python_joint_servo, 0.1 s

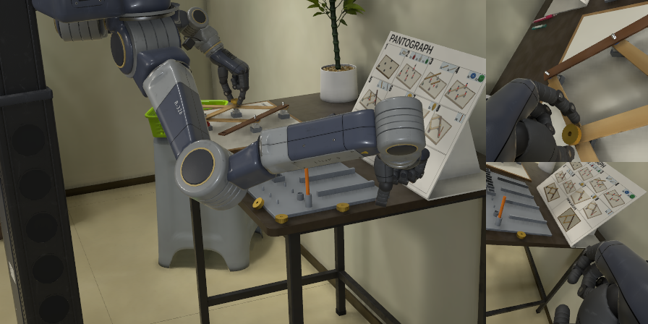R joints 87 59 -43 58 93 -109 -73, 360 -522 134, 6 30 -95, 70 67 26, 16, tips 18 25 107, 17 68 108, 6 43 74, -10 40 66, -22 39 60. L joints 68 79 -94 57 118 -63 -68, 537 429 66, 0 0 -100, -68 73 0, 9, tips 3 -31 125, 27 -65 126, 6 -44 69, -10 -41 62, -22 -41 56. Torso joints 503. Base. Camera -366 -1539 629, 40 86 -33, 90 -44 -6
right.servo_j([1.512, 1.034, -0.758, 1.014, 1.623, -1.909, -1.280])
right.gripper.move(0.016)
right.move_thumb(0.018, 0.025, 0.107)
right.move_index(0.017, 0.068, 0.108)
right.move_middle(0.006, 0.043, 0.074)
right.move_ring(-0.010, 0.040, 0.066)
right.move_little(-0.022, 0.039, 0.060)
left.servo_j([1.185, 1.385, -1.641, 0.998, 2.052, -1.100, -1.189])
left.gripper.move(0.009)
left.move_thumb(0.003, -0.031, 0.125)
left.move_index(0.027, -0.065, 0.126)
left.move_middle(0.006, -0.044, 0.069)
left.move_ring(-0.010, -0.041, 0.062)
left.move_little(-0.022, -0.041, 0.056)
torso.move(0.503)
base.move(0.000, 0.000, 0.000)

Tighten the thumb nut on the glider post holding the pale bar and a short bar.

right.move_ring(-0.010, 0.040, 0.065)
right.move_little(-0.021, 0.039, 0.060)
left.gripper.move(0.016)
left.move_thumb(0.017, -0.027, 0.124)
left.move_index(0.014, -0.068, 0.125)
left.move_little(-0.021, -0.041, 0.056)
